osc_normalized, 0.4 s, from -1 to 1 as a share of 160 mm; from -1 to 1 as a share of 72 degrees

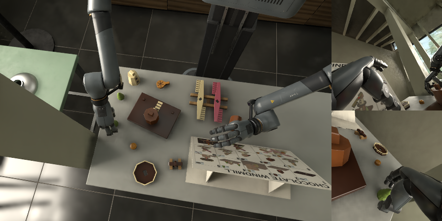R 476 -391 29, 0 0 -100, 93 37 0, 51, tips 17 13 124, 27 80 125, 6 80 125, -13 40 66. L 435 29 152, 38 -86 -34, -43 17 -89, 96, tips 17 13 122, 29 -106 123, 6 -107 125, -18 -107 121. Base. Camera 647 -84 957, -29 -10 -95, -27 96 -2

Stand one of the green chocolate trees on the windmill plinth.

[0.002, 0.000, -0.014, 0.000, 0.000, 0.000, 0.06, 0.000, 0.020, 0.000, 0.000, -0.027, 0.000, 0.000, -0.035, 0.000, 0.000, 0.000, 0.000, 0.000, 0.000, 0.000, 0.000, 0.000, 0.000, -1.00, 0.000, 0.000, 0.000, 0.000, 0.000, 0.000, 0.000, 0.000, 0.000, 0.000, 0.000, 0.000, 0.000, 0.000, 0.000]
